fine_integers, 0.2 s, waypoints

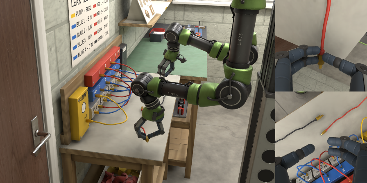R 359 -264 1045, 27 23 -94, 34 89 31, 24, tips 0 -21 129, 12 20 131, -12 20 130. L 369 142 920, 19 14 -97, -94 -26 -22, 4, tips 0 11 127, 12 -10 130, -12 -11 131. Base. Camera 185 1244 1614, 18 -90 -40, -98 -21 2
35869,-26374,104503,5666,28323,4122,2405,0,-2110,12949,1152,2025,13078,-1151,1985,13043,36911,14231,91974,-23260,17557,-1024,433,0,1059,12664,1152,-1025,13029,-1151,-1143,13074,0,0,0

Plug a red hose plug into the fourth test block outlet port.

37600,-20418,100240,9368,27539,3837,2424,0,-2144,12964,1152,2096,13084,-1152,1960,13031,30787,17784,92159,-24071,14992,696,0,0,155,12252,1151,54,12334,-1152,36,12363,14,-2,1
